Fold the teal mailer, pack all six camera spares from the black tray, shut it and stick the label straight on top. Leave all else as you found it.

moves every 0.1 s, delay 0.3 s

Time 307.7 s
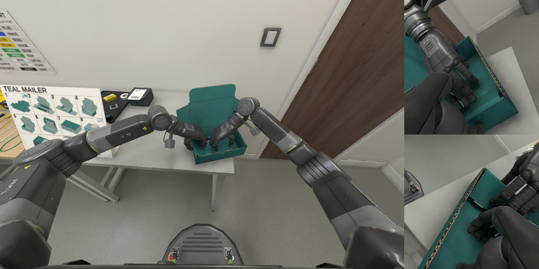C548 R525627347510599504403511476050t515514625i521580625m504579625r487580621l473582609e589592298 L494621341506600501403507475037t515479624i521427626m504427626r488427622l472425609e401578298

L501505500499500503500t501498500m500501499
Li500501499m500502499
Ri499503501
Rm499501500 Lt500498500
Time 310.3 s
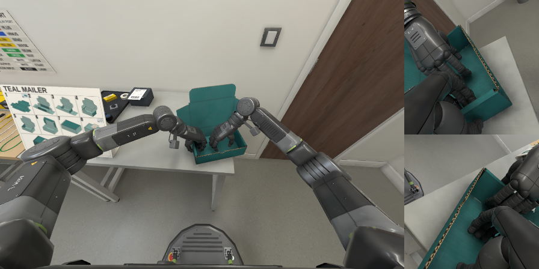C548 R525628347511599504403511476050t515514625i521579625m504580625r487580621l473582609e589592298 L493625340498600499403498475022t515471624i521434624m504433625r488434621l472434609e403577300

L500501500
hold
L499501500499500501500r500502500
Rm500499500 L499502499
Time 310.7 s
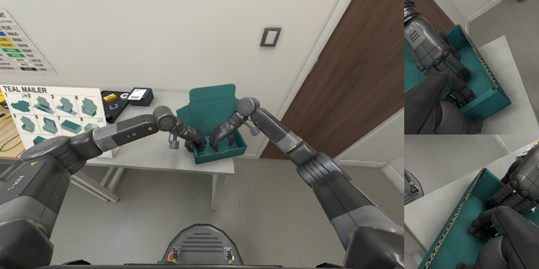C548 R525627347510599504403511476050t515514625i521579625m504580625r487580621l473582609e589592298 L492625340497600499403497475020t515470623i521435624m504434624r488435622l473435609e403577300

L499502499
L498502499
hold
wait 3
L498503499t501494499i499504500r500503499
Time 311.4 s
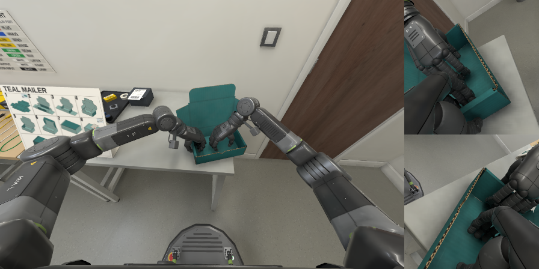C548 R525627347510599504403511476050t515514625i521580625m504579625r487580621l473582609e589592298 L492625340496600499403496475020t515469623i521435625m504434624r488435622l473435609e403577300

hold
hold
Rm500501500
hold
Ri499503501
hold
hold
Ri500503500
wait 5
Rm500499500
hold
Ri500502501
hold
hold
Ri501502501 L498503499500500500500
Rm500501500 L497503499500500499500
L497503499500500498500
Ri500502500 L497503499501500497500
L497503499501500497500
L496503499500499497500
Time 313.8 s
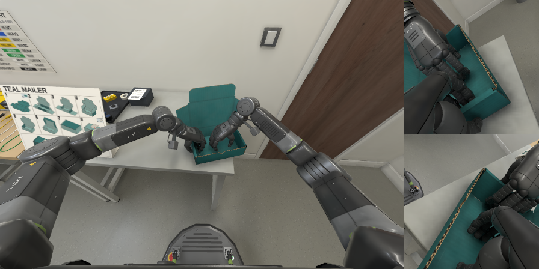C548 R525627347510599504403511476050t515514625i521579626m504579625r487580621l473582609e589592298 L492625340498600499403497475020t515469624i520435625m504434624r487435622l473435609e402577299

L496502499500499497500t500495499i500505499m500502500
L497502499500500497500
L497503499500500498500t500496499
Lm500503499
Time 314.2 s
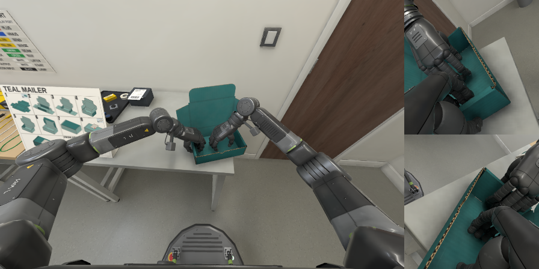C548 R525628347510599504403511476051t515514625i521580625m504580625r487580621l473582609e589592298 L492625340503600500403503475019t515468623i520434625m504434624r487435622l473435609e400579297

Rm500499500 Lt500494499i500507498m500505499r501504498l500502500
L497502499500500500500
hold
Ri500501501 Lr500502499
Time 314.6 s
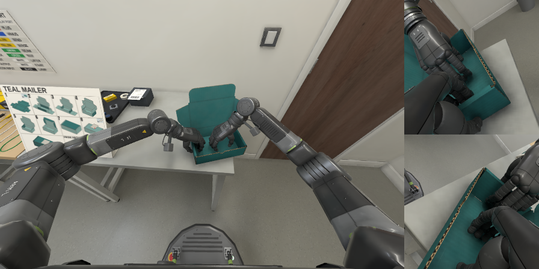C548 R525628347510599504403511476051t515514625i521580625m504580625r487580621l473582609e589592298 L492626340506600501403506475019t515468623i521434625m504434625r487435622l473435609e399580296

hold
Rm500501500
hold
hold
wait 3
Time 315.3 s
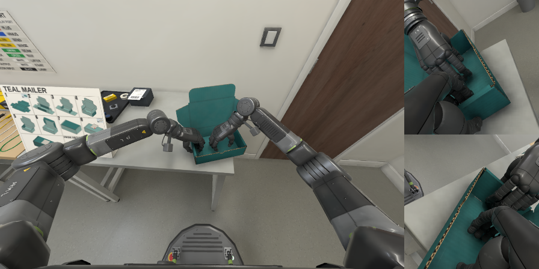C548 R525627347510599504403511476051t515514625i521580625m504580625r487580621l473582609e589592298 L491626340506600501403506476019t515468624i521434625m504434625r488435621l473437609e399580296

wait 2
Ri499501501 Lt501487496i500511497m501507498r500503499
Lt503475490i500517494m501510496r500505499
L498502500t503473488i499519493m501511496
Lt503473488i499519493m500511496l500501500
Ri500501500 Lt503474489r501505498
Ll500501500
Ri500502500 Lt503476490r500501500l500502500
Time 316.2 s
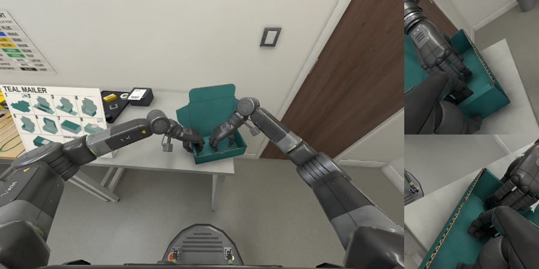C548 R525627347510599504403511476050t515514625i521579626m504580625r487580621l473582609e589592298 L491626340506600501403506475014t515465623i521437624m504436624r488436621l473437609e399580296

Ri500504501 Li500514495m501506499
L502500500t503478490m501506498l500502500
Lt503477490i499515494m500507498
Ri500505501 Lm500507497l500502500
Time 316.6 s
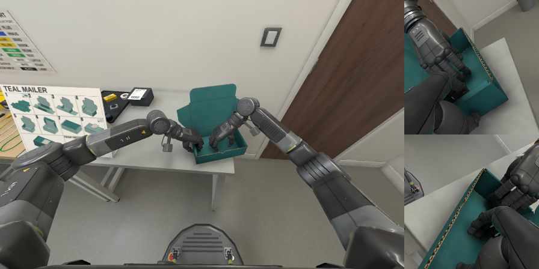C548 R525628347511599504404511476049t515514625i521577625m504580625r487580621l473582609e589592298 L491626340506600501403506475004t515460622i521442623m504441623r488440620l473439609e399580296

hold
Ri501506500
hold
Lm500507497l501502499
Ri500506501
Rm499499501
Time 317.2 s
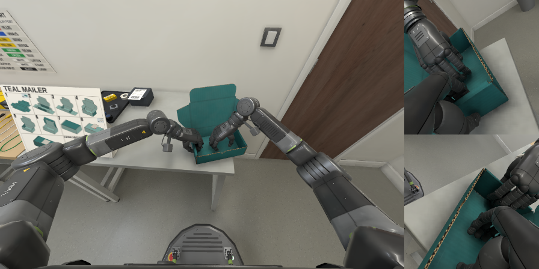C548 R526628347511599504404511476050t515514625i521578625m504580625r487580621l473582609e589592298 L491626340506600501403506475004t515461622i520442623m504442624r488440620l473441609e399580296

Ri500507501 L502501500500500501500
L502501500500500502500
L502501501499500504500
L502502501499499505500
Ri501508501 L503503501499499505500
L502503501499500505500i500514495m501508497r500501500l499500500
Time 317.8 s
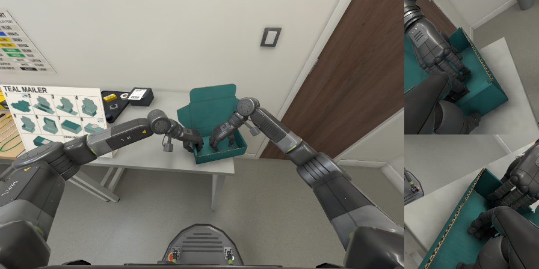C548 R526628347511599504404511476050t515514625i521578625m504579625r487580621l473582609e589592298 L491626340503600501403503476004t515461622i520443623m504442623r488440620l473441609e400579297

L502504501498500505500
L502504500498500505500
R502505499i501509500
R502499499 Lt503475489m500507496r500501500l501501500
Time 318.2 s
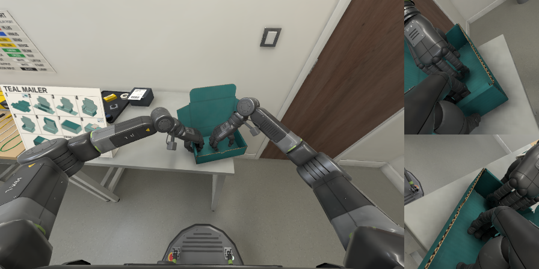C548 R526628347511599504404511476050t515514625i521578625m504579625r487580621l473582609e589592298 L491626340498600499403497475004t515462623i521443623m504442623r488440620l472441609e402578299

R502491499
R501483499i500506500m501500500
R500477499501500500500i499497500
R501477499501501501500i499493500
